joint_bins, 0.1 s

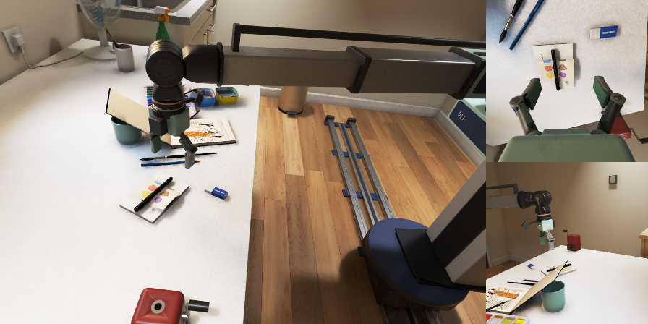R joints -16 91 264 269 0 -91 -50, 1008 266 126, 0 0 -100, -91 42 -1, 87. Torso joints 593. Camera 844 788 564, -1 -77 -63, -99 -7 9

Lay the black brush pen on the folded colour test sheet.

128 129 127 127 128 127 128 255 128
